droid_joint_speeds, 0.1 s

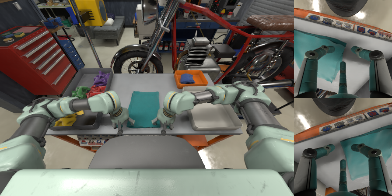R joints 73 32 -95 135 96 -104 91, 342 -85 944, 9 10 -99, 71 69 14, 50, tips 0 -33 147, 28 16 146, -28 16 146. L joints 59 39 -77 137 101 -118 83, 345 126 943, 10 -11 -99, -67 73 -14, 50, tips 0 33 147, 29 -16 147, -29 -17 147. Torso joints 459. Base. Head 0 52. Camera 101 0 1488, 61 0 -79, 0 -100 0

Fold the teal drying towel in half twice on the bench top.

[-0.05, -0.13, -0.07, -0.15, -0.04, -0.04, 0.02, 0.68, 0.000, 0.033, -0.015, -0.030, -0.023, -0.013, 0.033, -0.023, -0.011, 0.01, -0.12, -0.10, -0.14, -0.05, -0.06, 0.21, 0.68, 0.000, -0.031, -0.010, -0.041, 0.020, -0.009, 0.040, 0.031, -0.009, 0.000, 0.000, 0.000, 0.00, 0.00, 0.00]
